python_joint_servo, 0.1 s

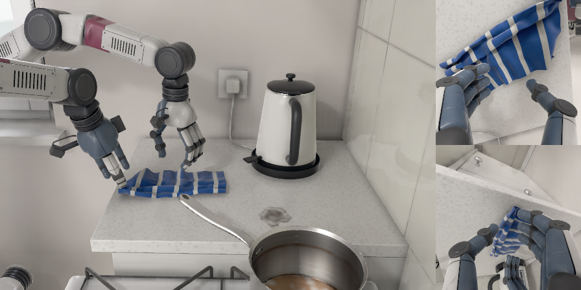R joints 146 21 58 101 119 50 130, 606 -11 980, 22 28 -93, -46 87 16, 30, tips 0 -25 145, 23 23 146, 0 23 146, -23 23 146. L joints 140 -7 19 47 -12 -79 -8, 721 91 977, -4 1 -100, -89 45 4, 59, tips 0 39 145, 23 -38 146, 0 -38 146, -23 -37 146. Torso joints 120. Camera 843 -807 1416, -2 91 -41, 100 2 0
right.servo_j([2.548, 0.358, 1.005, 1.757, 2.075, 0.868, 2.268])
right.gripper.move(0.030)
right.move_thumb(0.000, -0.025, 0.145)
right.move_index(0.023, 0.023, 0.146)
right.move_middle(0.000, 0.023, 0.146)
right.move_ring(-0.023, 0.023, 0.146)
left.servo_j([2.444, -0.126, 0.334, 0.815, -0.215, -1.375, -0.133])
left.gripper.move(0.059)
left.move_thumb(0.000, 0.039, 0.145)
left.move_index(0.023, -0.038, 0.146)
left.move_middle(0.000, -0.038, 0.146)
left.move_ring(-0.023, -0.037, 0.146)
torso.move(0.120)

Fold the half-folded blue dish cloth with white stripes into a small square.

right.servo_j([2.510, 0.407, 1.045, 1.722, 2.092, 0.920, 2.072])
right.move_ring(-0.023, 0.022, 0.146)
left.servo_j([2.457, -0.080, 0.378, 0.845, -0.277, -1.364, -0.419])
left.move_ring(-0.023, -0.038, 0.146)
